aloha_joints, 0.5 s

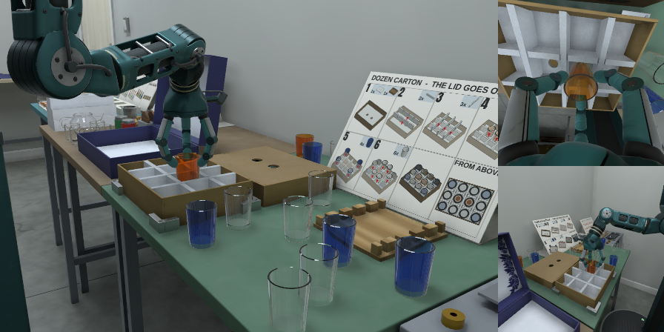R joints -7 -12 113 29 -73 133, 350 84 103, 0 0 -100, -61 -79 0, 47, tips 0 -32 152, 28 16 152, -28 16 152. Torso joints 823. Base. Camera -238 -671 363, 69 67 -28, 70 -72 0
[-0.123, -0.205, 1.977, 0.498, -1.278, 2.323, 0.32, 0.000, -0.032, 0.152, 0.028, 0.016, 0.152, -0.028, 0.016, 0.152, 0.823, 0.000, 0.000, 0.000]

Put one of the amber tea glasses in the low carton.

[-0.121, -0.209, 1.931, 0.508, -1.234, 2.295, 0.22, 0.000, -0.024, 0.150, 0.021, 0.008, 0.149, -0.021, 0.009, 0.149, 0.823, 0.000, 0.000, 0.001]
